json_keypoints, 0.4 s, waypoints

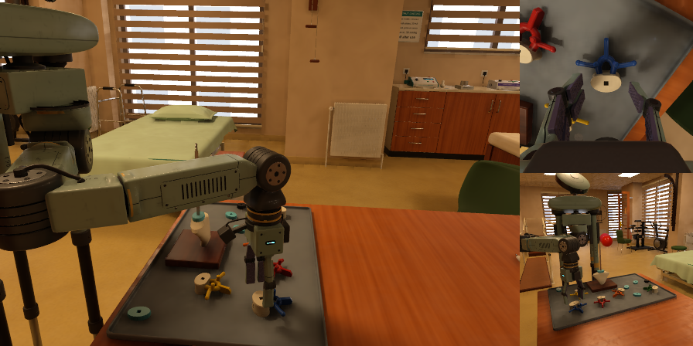R 712 -46 59, 0 0 -100, 54 -84 0, 68. Base. Camera 874 -642 501, -26 91 -32, 96 29 2
{"arm": {"points": [711.8, -46.1, 179.0, 687.6, -9.0, 59.0, 735.7, -83.2, 59.0]}, "base": [0.0, 0.0, 0.000]}

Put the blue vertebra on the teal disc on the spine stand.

{"arm": {"points": [711.5, -44.7, 143.6, 688.4, -8.8, 23.6, 734.3, -80.8, 23.6]}, "base": [0.1, 0.0, 0.000]}
